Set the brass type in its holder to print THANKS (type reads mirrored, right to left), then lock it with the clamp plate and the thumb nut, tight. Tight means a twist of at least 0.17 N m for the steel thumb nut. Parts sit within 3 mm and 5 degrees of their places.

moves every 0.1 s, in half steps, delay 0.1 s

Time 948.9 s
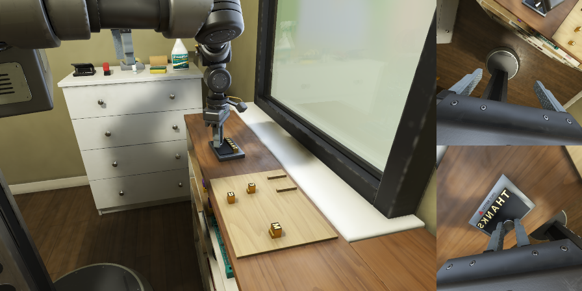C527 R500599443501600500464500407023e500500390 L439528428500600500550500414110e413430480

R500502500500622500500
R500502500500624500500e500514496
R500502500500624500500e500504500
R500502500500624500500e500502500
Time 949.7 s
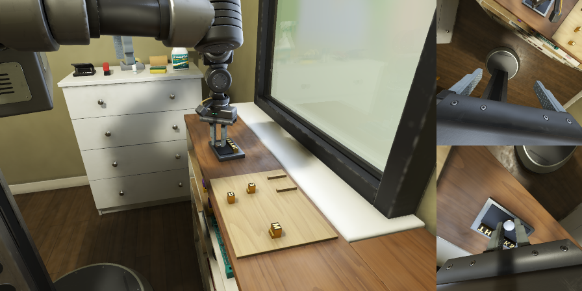C527 R500599443500600500412500548023e500505388 L439528428500600500550500414110e413430480

R500502498500624500500e502498502
R500502498500624500500e502504500
R500502498500624500500e502504500
R500502498500622500500e500498498
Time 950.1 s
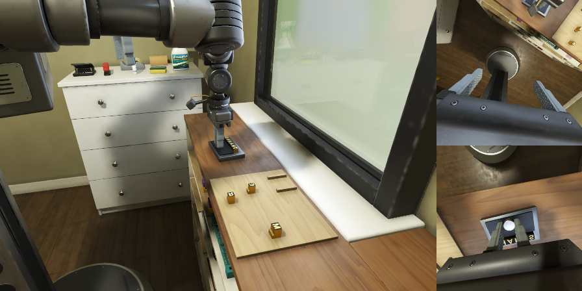C527 R500599443500600500481500598023e501505388 L439528428500600500550500414110e413431480

R500502498500622500500
R500502498500622500500e500500498
R500502498500624500500e500496500
R500502498498624500500e498500500
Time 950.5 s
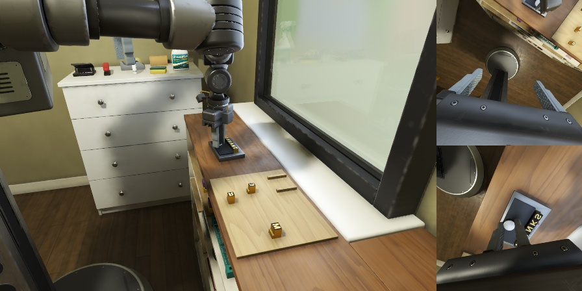C527 R500599443500600501564499577023e501505387 L439528428500600500550500414110e413430480

R500502498498624502500
R500502498500626500500e500508496
R500502500500622500500e500500502
R500502500500622500500e500500504
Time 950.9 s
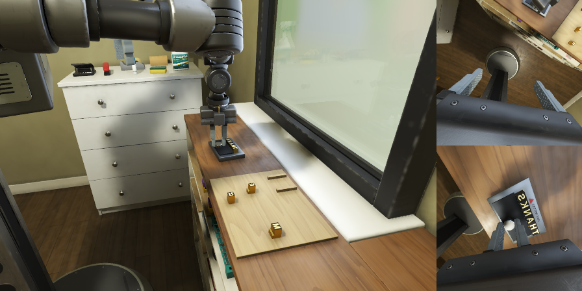C527 R500599443500600500600500510023e501507387 L439528428500600500550500414110e413430480

R500502500500624500500
R500502500500616500500e498518496
R500502500500576500500
R500502500500530500500
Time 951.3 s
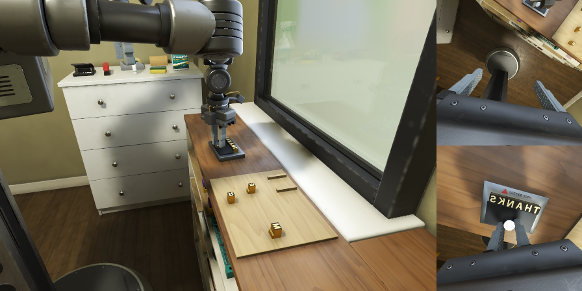C527 R500599443500600500565500424023e501508387 L439528428500600500550500414110e413430480

hold
hold
R500498500
R500494498
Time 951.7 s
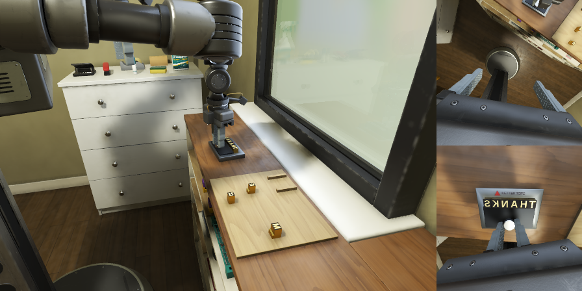C527 R500599443500600500553500415023e501509387 L439528428500600500550500414110e414430480

hold
hold
hold
R498498498500500500500
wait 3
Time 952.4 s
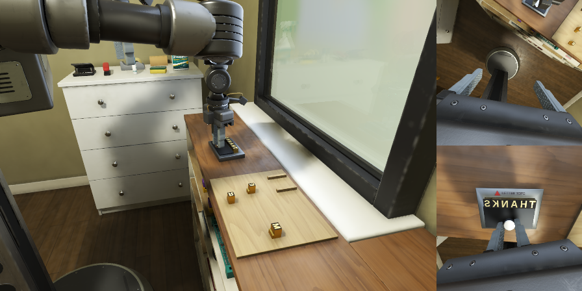C527 R500599443500600500553500415023e501509387 L439528428500600500551500414110e413430480

R500498500500500500500
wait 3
R500498498500500500515
R500500498500500500510
hold
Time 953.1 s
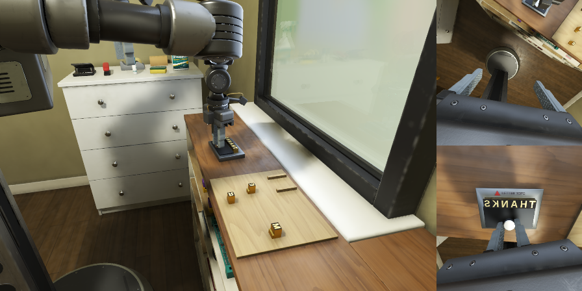C527 R500599443500600500553500415024e501509387 L439528428500600500550500414110e414430480

R498500500
hold
R498500502500484500500
R500502500500464500500
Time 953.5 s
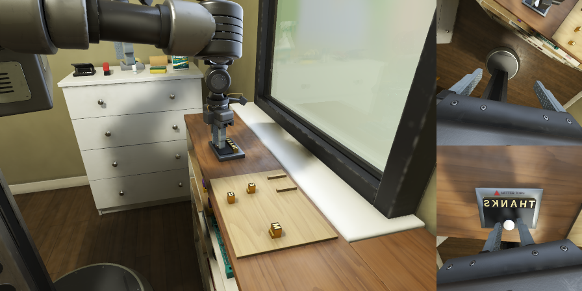C527 R500599443500600500554500416033e501509387 L439528428500600500550500414110e414430480

R500502500500434500500
R500504500500404500500
R500504500500388500500e500476510
R500504500500382500500
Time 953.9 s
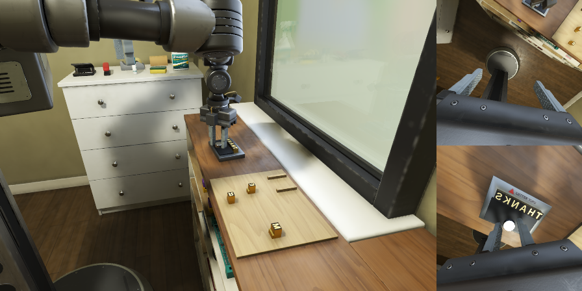C527 R500599443500600500584500446033e501507387 L439528428500600500550500414110e414430480

R500500500500380500500
R500498500500382500500e496466510
R500498500500382500500
R500498500500382500500
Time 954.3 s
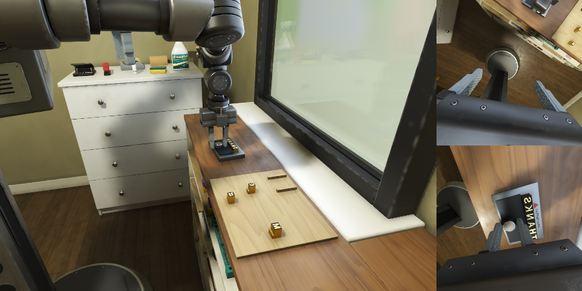C527 R500600443500600500593500537033e500501389 L439528428500600500550500414110e413430480

R498500500500382500500
R500500500500382500500e495470514
R498500500500382500500
R500498500500382500500e496484508
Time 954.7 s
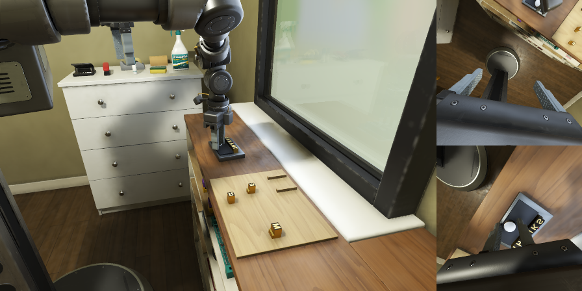C527 R500600443500600500534500594033e499496392 L439528428500600500550500414110e414430480

R500500500500380500500e500496502
R500500500500382500500e500496502
R500500500500382500500e500496502
R500500500500382500500e502500498
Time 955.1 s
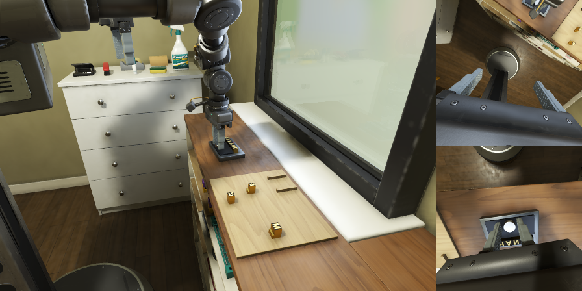C527 R500600443500600500452500588033e498493394 L439528428500600500550500414110e414430480

R500500500500382500500
R500498500500382500500e500498500
R500500500500380500500e502502498
R500502500500382500500e502502498
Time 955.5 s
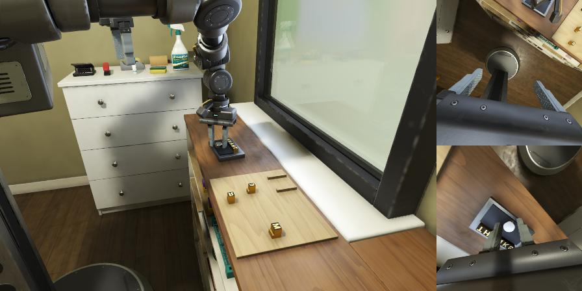C527 R500600443500600500402500522033e498492394 L439528428500600500550500414110e413430480

R500500500500382500500e502500498
R500500500500382500500e504504494
R500498500500382500500e500504498
R500500500500382500500e500498500
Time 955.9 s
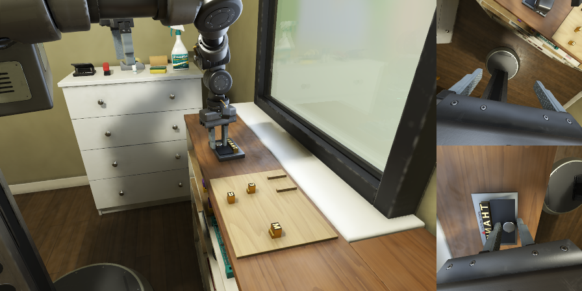C527 R500600443500600500413500451033e498493394 L439528428500600500550500414110e414430480

R500498500500412500500
R500500500500454500500
hold
hold
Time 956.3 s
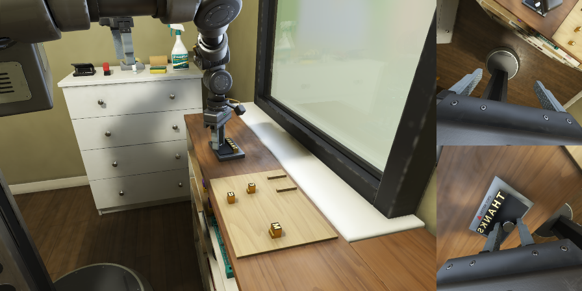C527 R500600443501600500457500409033e498492394 L439528428500600500550500414110e414430480

R498500500500502500481
hold
hold
hold
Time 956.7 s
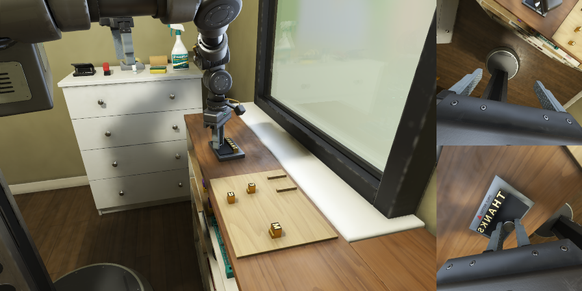C527 R500600443501600500458500409023e498492394 L439528428500600500550500414110e414430480

hold
R500500498500514500500
R500500498500536500500
R500500498500566500500
R500500498500592502500
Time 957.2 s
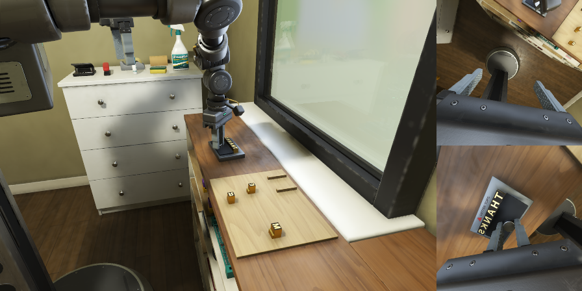C527 R500600443501600500448501415023e498493394 L439528428500600500550500414110e414430480

R500500498500608502500
R500500498500614500500
R500500498498616500500
R500500498500614500500
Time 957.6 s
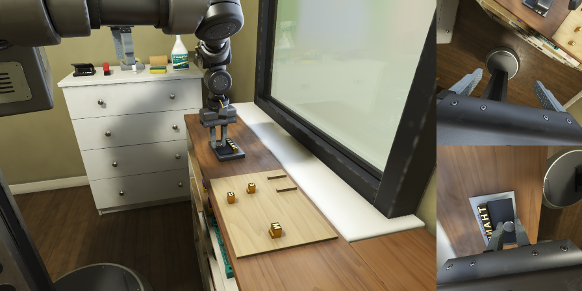C527 R500600443500600500408500461023e500499391 L439528428500600500550500414110e413430480

R500500498500614500500
R500500498500614500500
R500500498500616500500
R500500498500614500500e500520494
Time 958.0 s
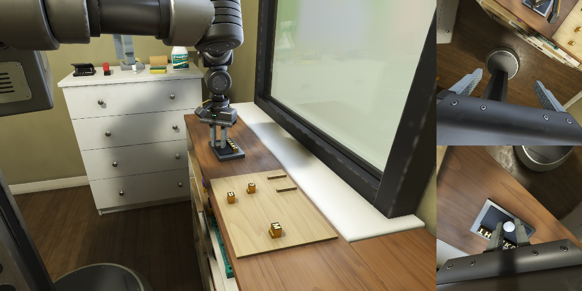C527 R500600443500600500413500550023e500505388 L439528428500600500550500414110e413430480

R498500498500614500500e500506496
R498500498500616500500e500496498
R498500498500614500500e500498498
R498500498500616502500e502500502
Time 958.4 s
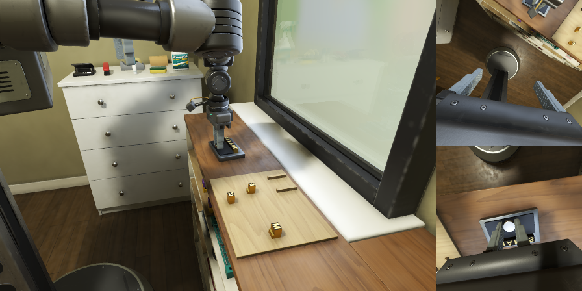C527 R500600443500600500477500597023e500507388 L439528428500600500550500414110e414430480

R498500498500616502500e502502502
R498500500500616500500e500502500
R500500500500614500500e500504502
R500500500500614500500e500504500
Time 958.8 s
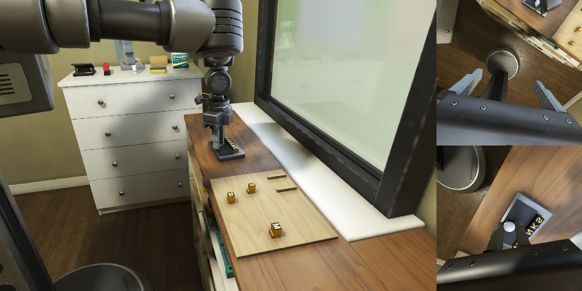C527 R500600443500600500556500583023e501507387 L439528428500600500550500414110e413430480

R500500498500614500500e500502498
R500500498500614500500e500494500
R500500498500614500500
R500500498500614500500e500500498
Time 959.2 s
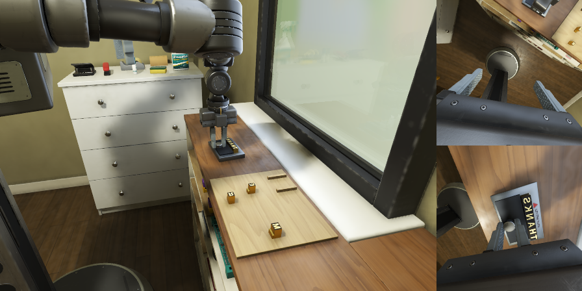C527 R500600443500600500599500516023e501507387 L439528428500600500550500414110e414430480

R500500500500616500500e500500502
R500500500500614500500e500496504
R500500500500586500500
R500500498500542500500
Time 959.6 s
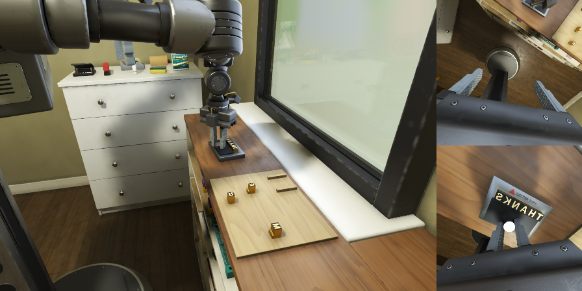C527 R500600443500600500579500439023e501508387 L439528428500600500550500414110e413431480

hold
hold
R500500498500500500515
R500500498500500500510
hold
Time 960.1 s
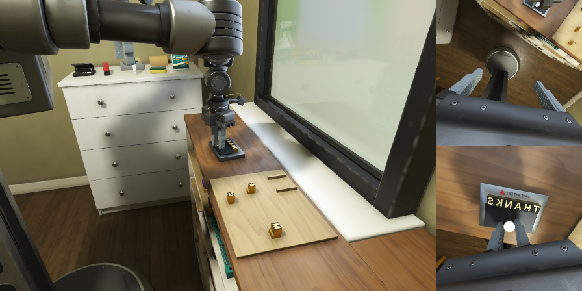C527 R500600443500600500566500425023e501508387 L439528428500600500550500414110e413430480

hold
hold
R498500502500486500500
R500498502500464500500e500486508
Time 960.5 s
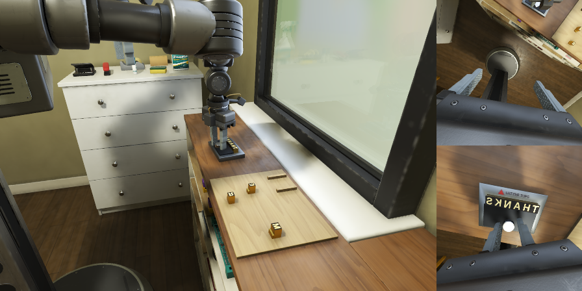C527 R500600443500600500566500425033e501508387 L439528428500600500550500414110e413430480

R500498502500434500500
R502496500500406500500
R500498498500390500500e500472510
R500498498500386500500
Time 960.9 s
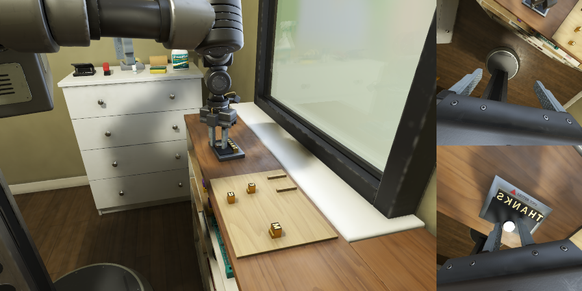C527 R500600443500600500591500459033e501505388 L439528428500600500550500414110e413430480

R500500500500384500500
R500500500500384500500e497472514
R500500500500386500500
R500498500500384500500
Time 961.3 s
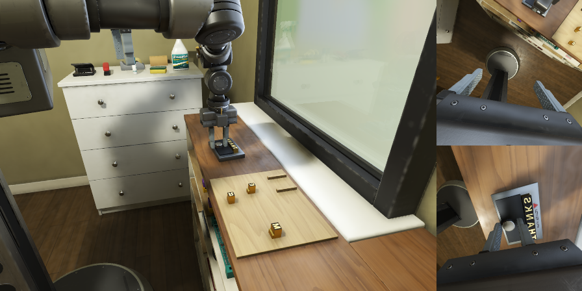C527 R500600443500600500592500539033e500499390 L439528428500600500550500414110e413430480

R500500500500386500500e491472516
R500498500500386500500
R498500500500386500500e496488508
R500498500500386500500e502500498
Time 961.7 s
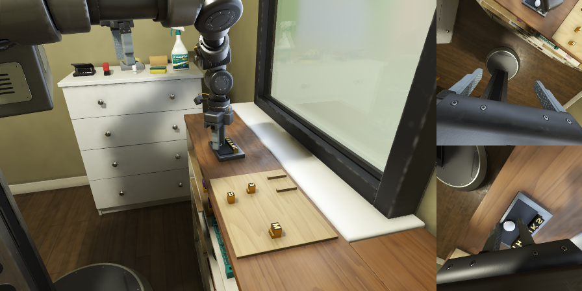C527 R500600443500600500534500594033e498493393 L439528428500600500550500414110e413430480

R500500498500384500500e502502498
R500500500500386500500e502498500
R500500500500386500500e502502498
R498502500500384500500e500504500
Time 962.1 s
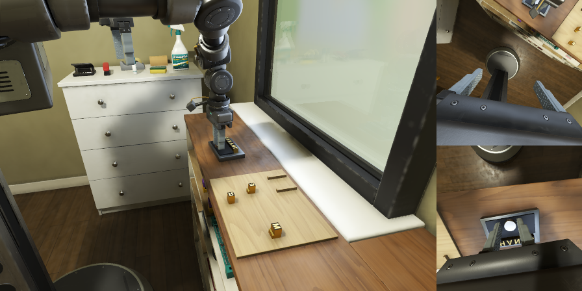C527 R500600443500600500455500589033e498493394 L439528428500600500550500414110e414430480

R500498500500384500500
R500498502500384500500e500496502
R500500500500384500500e504504496
R500502500500386500500e502502498
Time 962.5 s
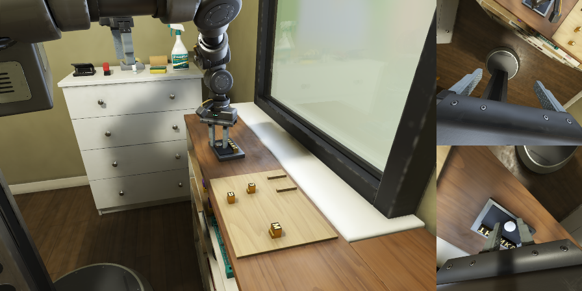C527 R500600443500600499404500527033e498493394 L439528428500600500550500414110e414430480

R500500500500386500500e502498498
R500500500500386500500e502504496
R500498500500386500500
R500498500500384500500e500498500
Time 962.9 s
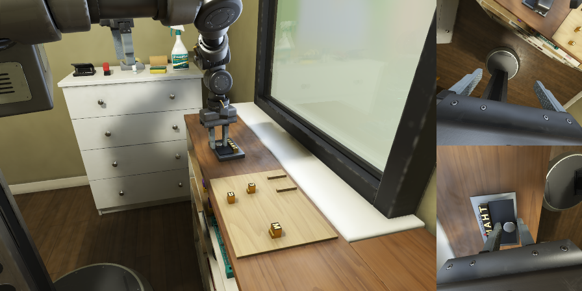C527 R500600443500600500414500449033e498493393 L439528428500600500550500414110e413430480

R500498500500414500500
R500500500500458500500
hold
hold
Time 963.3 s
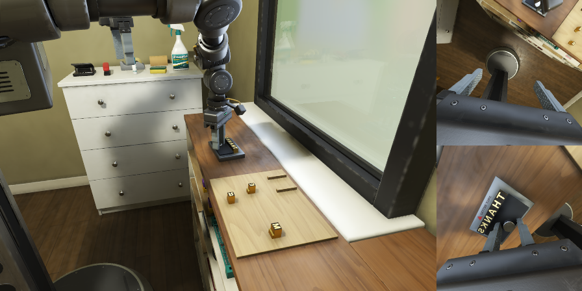C527 R500600443501600500458500409033e498492394 L439528428500600500550500414110e414430480

R498500500500502500481
hold
hold
hold
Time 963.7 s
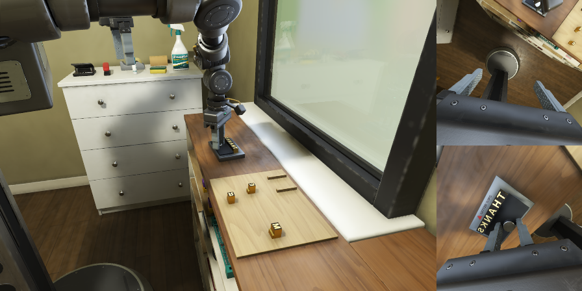C527 R500600443501600500458500409024e498492394 L439528428500600500550500414110e414430480

hold
R500500498500514500500
R500500498500536500500
R500500498500564500500
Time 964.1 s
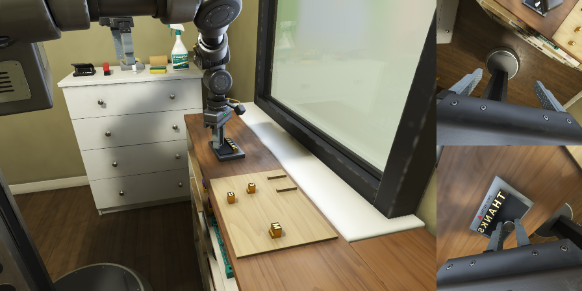C527 R500600443501600500455500411023e498493394 L439528428500600500550500414110e414430480

R500500498500592502500
R500500498500608502500
R502500500500614500500
R502500500500614500500
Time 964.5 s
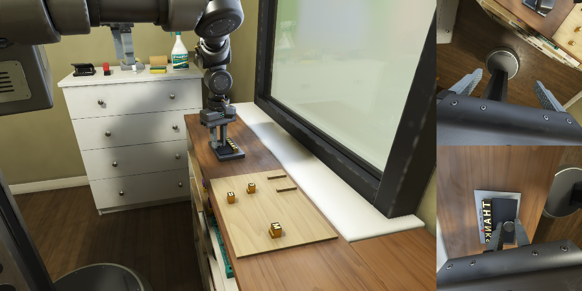C527 R500600443500600500413500451023e499497391 L439528428500600500550500414110e414430480

R502500500500616500500
R502500500500616500500
R502502500500616500500
R502500500500616500500
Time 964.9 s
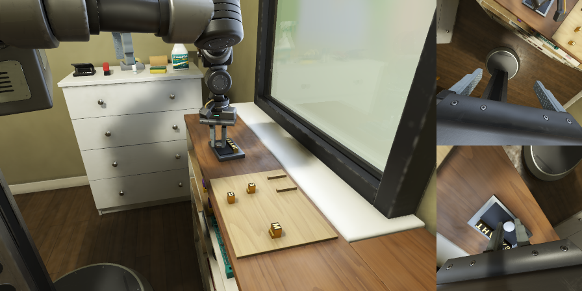C527 R500600443500600500405500530023e500503389 L439528428500600500550500414110e414430480

R502500500500614500500e500516494
R502500500500614500500e500506496
R502500498500614500500e502496502
R502502498500614500500
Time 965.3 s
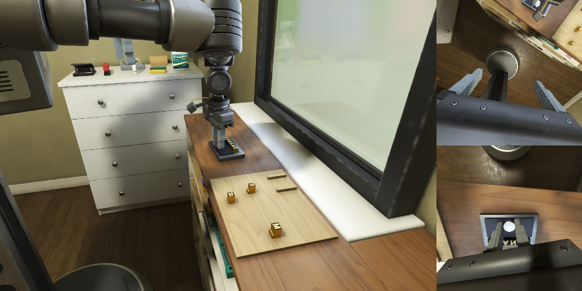C527 R500600443499600500457500590023e500507388 L439528428500600500550500414110e414430480

R502502498500614500500e502500502
R502502498500616500500
R502502498498616500500e498498500
R502502498498614500500e498498500
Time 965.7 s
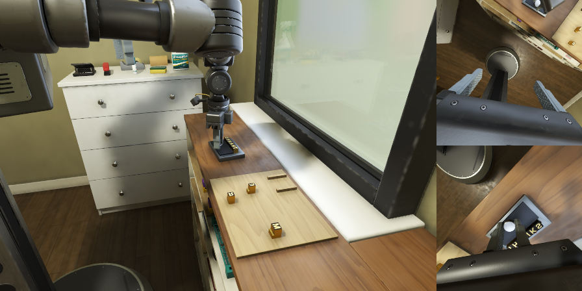C527 R500600443499600501537500593023e501508387 L439528428500600500550500414110e413430480

R502502498498614500500e498492502
R502502498500616500500e502502502
R502502498500614500500e500500500
R502502498498616500500e498504500
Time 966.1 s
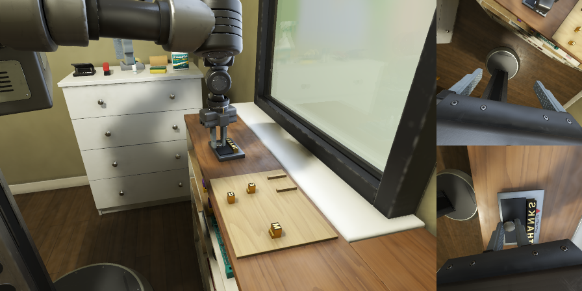C527 R500600443500600501593500537023e501507387 L439528428500600500550500414110e414430480

R502502498498614500500e498498502
R502502498500614500500e500498502
R502502498500616500500e500498498
R500502498500588500500
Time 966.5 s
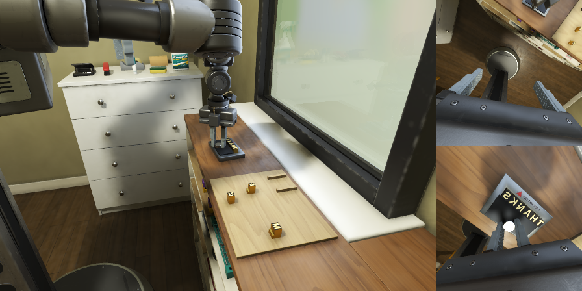C527 R500600443500600500591500457023e501508387 L439528428500600500550500414110e414430480

R500502498500544500500
hold
hold
R500502498500498500514
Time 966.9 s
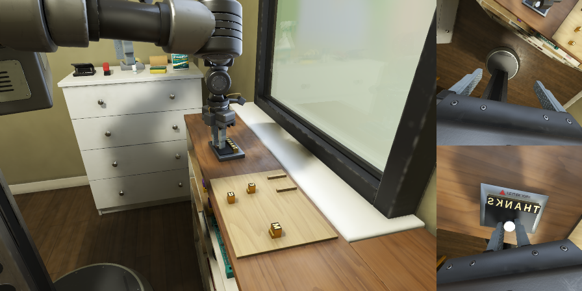C527 R500600443500600501566500425023e501508387 L439528428500600500550500414110e414430480

R500502498500498500510
hold
R500500500
hold
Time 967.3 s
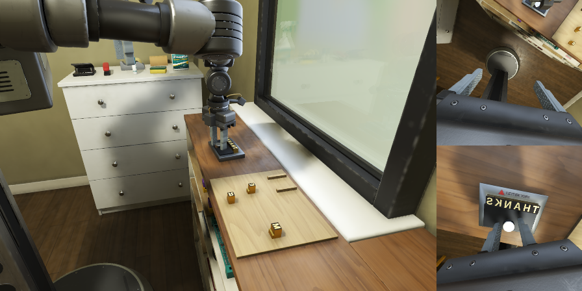C527 R500600443500600501567500426033e501508387 L439528428500600500550500414110e414430480

R500498500500486500500
R500498500500464500500
R500498500500434500500
R500498500500406500500e500472508
